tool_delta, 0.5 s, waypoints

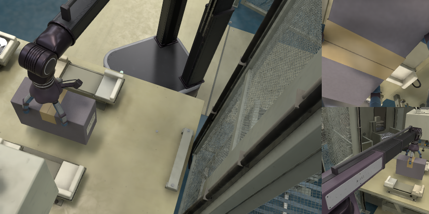R -208 991 520, 0 100 0, -29 0 -96, 128, tips 0 -74 147, 59 35 149, -64 37 148. Camera 1190, 12 87 48, 99 -14 0

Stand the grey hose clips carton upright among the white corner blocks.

R500500552500499500485t500517502i495484501m499492501
